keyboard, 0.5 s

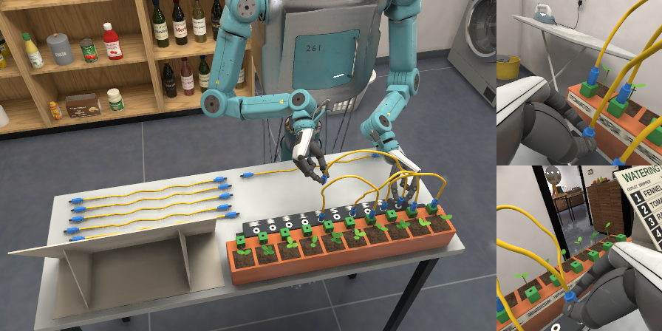R 190 853 767, 57 57 -59, -71 -2 -70, 3, tips 15 34 124, 16 59 125, 6 45 63. L 421 927 750, -22 57 -79, -96 3 29, 3, tips 15 -33 124, 16 -57 125, 7 -46 62. Base. Camera 987, -1 72 69, 100 1 0

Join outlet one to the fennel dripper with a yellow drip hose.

R> x2 thumb -1 0 0 L> f6 x3 thumb 0 -5 -4 index 1 5 -3
